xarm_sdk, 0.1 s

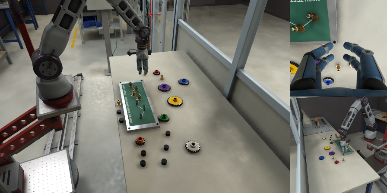R 789 35 932, 0 -1 -100, 22 98 -1, 25, tips 19 -21 147, 18 21 147, -18 20 146, -18 -21 147. Base. Camera 358 -970 1548, 33 73 -60, 91 -41 0
arm.set_servo_cartesian([788.5, 35.1, 932.1, -179.6, -0.1, 167.4])
arm.set_gripper_position(170)
arm.move_thumb(18.5, -20.7, 146.8)
arm.move_index(18.4, 20.5, 146.6)
arm.move_middle(-18.4, 20.0, 146.1)
arm.move_ring(-18.4, -20.6, 146.9)
base.move(0.0, 0.0, 0.0)

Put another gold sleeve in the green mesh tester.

arm.set_servo_cartesian([807.5, 78.9, 923.8, -179.9, -0.1, 167.4])
arm.set_gripper_position(172)
arm.move_thumb(18.5, -19.9, 146.8)
arm.move_index(18.4, 21.2, 146.6)
arm.move_middle(-18.4, 19.7, 146.4)
arm.move_ring(-18.4, -20.0, 146.0)
base.move(0.1, 0.2, 0.0)
